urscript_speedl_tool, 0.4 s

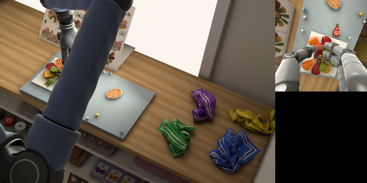R -159 1325 1372, 15 97 -18, -24 -14 -96, 23, tips 0 -28 177, 15 19 178, -15 16 178. Camera 1416, 6 73 68, 100 -8 0

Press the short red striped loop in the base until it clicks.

speedl(in_tool([-0.006, -0.011, -0.003, -0.03, 0.08, 0.03]), a=5)
rq_move(172)
set_thumb([0.000, -0.030, 0.000])
set_index([0.000, 0.048, 0.000])
set_middle([0.000, 0.058, 0.000])
